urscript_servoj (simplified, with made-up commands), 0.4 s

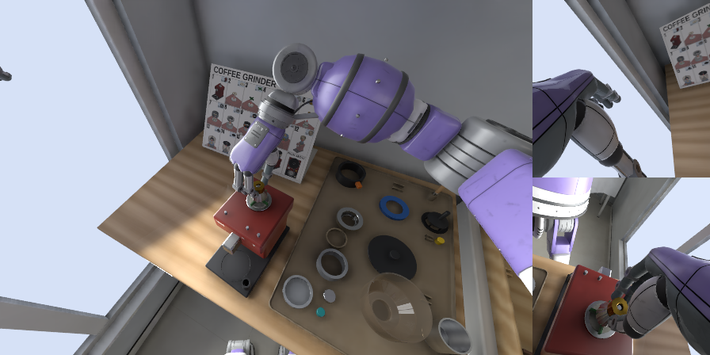R joints 76 23 -70 95 106 -87 -64, 338 25 229, 0 0 -100, -70 71 -1, 18, tips 14 29 124, 24 63 125, 6 62 125, -10 43 56. L joints 81 102 -51 113 93 -69 14, 357 449 415, 9 0 -100, -100 0 -9, 96, tips 15 12 123, 21 -106 124, 4 -106 125, -13 -107 122. Torso joints 541. Base. Head 1 51. Camera 77 2 580, 63 1 -78, 2 -100 0
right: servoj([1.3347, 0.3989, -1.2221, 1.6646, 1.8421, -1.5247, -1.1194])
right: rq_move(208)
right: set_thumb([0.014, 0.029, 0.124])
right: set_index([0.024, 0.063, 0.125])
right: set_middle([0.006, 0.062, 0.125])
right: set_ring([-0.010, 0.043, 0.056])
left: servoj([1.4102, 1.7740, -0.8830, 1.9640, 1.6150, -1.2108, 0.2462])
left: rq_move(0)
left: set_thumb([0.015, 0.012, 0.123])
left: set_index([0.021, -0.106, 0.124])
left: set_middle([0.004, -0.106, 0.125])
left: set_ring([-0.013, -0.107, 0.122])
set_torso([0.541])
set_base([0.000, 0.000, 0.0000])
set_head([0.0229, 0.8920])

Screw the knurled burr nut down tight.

right: servoj([1.3121, 0.5316, -1.2272, 1.8570, 1.6998, -1.2945, -0.6911])
right: rq_move(248)
right: set_thumb([0.019, 0.058, 0.112])
right: set_index([0.021, 0.047, 0.119])
right: set_middle([0.005, 0.048, 0.118])
right: set_ring([-0.010, 0.042, 0.056])
left: servoj([1.4086, 1.7724, -0.8844, 1.9638, 1.6131, -1.2106, 0.2473])
set_base([0.000, 0.000, -0.0001])
